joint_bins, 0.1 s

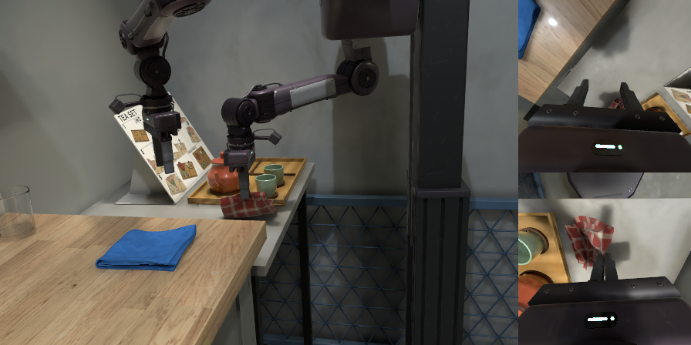R joints -7 6 -31 96 -20 -86 52, 345 -42 78, 0 0 -100, 2 100 0, 3. L joints 78 25 -100 82 -73 -8 1, 494 103 203, 0 0 -100, 56 -83 0, 59. Torso joints 929. Base. Camera 111 1169 515, 15 -94 -30, -99 -14 -7

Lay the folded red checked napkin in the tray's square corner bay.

125 125 133 136 126 121 125 12 128 128 128 128 128 128 128 136 128 128 128 128
